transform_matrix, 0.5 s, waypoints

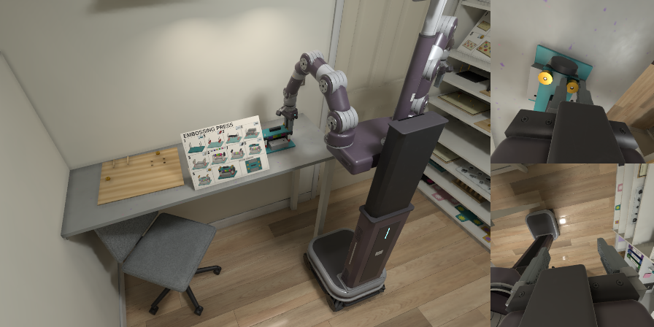R 230 -470 328, 0 0 -100, 0 -100 0, 94. L 468 231 117, 0 0 -100, -98 -18 0, 23. Base. Camera -843 915 1094, 73 -22 -65, -34 -94 -5
right matrix: 1.000 0.001 -0.001 0.230 0.001 -1.000 -0.005 -0.470 -0.001 0.005 -1.000 0.328; gripper: 0.094
left matrix: 0.183 -0.983 -0.001 0.468 -0.983 -0.183 0.000 0.231 0.000 0.001 -1.000 0.117; gripper: 0.023
base: 0.000 0.000 0.000

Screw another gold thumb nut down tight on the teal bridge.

right matrix: 1.000 0.001 0.000 0.230 0.001 -1.000 -0.005 -0.470 0.000 0.005 -1.000 0.328
left matrix: -0.571 -0.821 -0.002 0.468 -0.821 0.571 0.001 0.230 0.000 0.002 -1.000 0.117; gripper: 0.020
